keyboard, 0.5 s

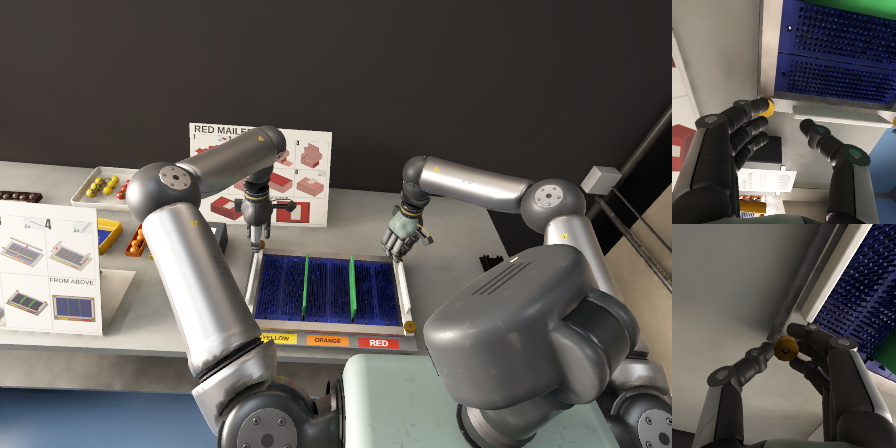R 266 762 716, 1 100 -7, -85 -3 -53, 24, tips 0 -19 145, 23 12 146, 0 22 148, -23 13 146. L -130 721 684, -2 100 -4, 7 -3 -100, 36, tips 0 28 144, 23 -25 146, 0 -26 147, -23 -26 147. Base. Camera 806, 7 68 73, 99 -11 0

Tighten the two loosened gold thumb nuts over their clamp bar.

R> x15 L> a1 w26 k1 q38 j1
